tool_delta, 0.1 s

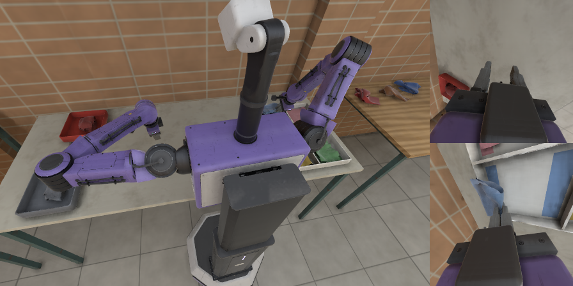R 403 751 922, -10 88 47, 18 48 -86, 6. L -265 709 663, -6 94 34, 35 34 -87, 44. Base. Camera 1667, 2 76 65, 100 -3 0

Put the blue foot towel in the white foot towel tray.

R505502500501500502499 L500500500 B500500500
